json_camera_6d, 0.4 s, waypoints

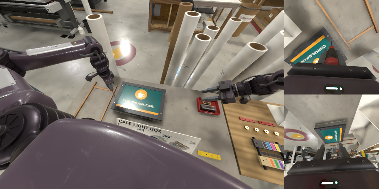R 351 5 534, -67 20 71, -31 80 -52, 47. L -218 -55 654, 0 54 84, -57 -69 44, 29. Base. Head 23 57. Camera 1629, 0 -54 -84
{"right": {"position": [0.351, 0.005, 0.534], "rotation": [0.670, 0.571, 0.474, -0.314, 0.797, -0.516], "gripper": 0.047}, "left": {"position": [-0.218, -0.055, 0.654], "rotation": [-0.821, 0.481, -0.308, -0.571, -0.693, 0.440], "gripper": 0.029}, "base": [0.000, 0.000, 0.000], "head": [0.399, 0.999]}

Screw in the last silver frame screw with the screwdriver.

{"right": {"position": [0.350, 0.005, 0.534], "rotation": [0.670, 0.570, 0.476, -0.314, 0.798, -0.514], "gripper": 0.047}, "left": {"position": [-0.226, -0.030, 0.644], "rotation": [-0.228, 0.821, -0.524, -0.974, -0.192, 0.122], "gripper": 0.000}, "base": [0.000, 0.000, 0.000], "head": [0.399, 0.999]}
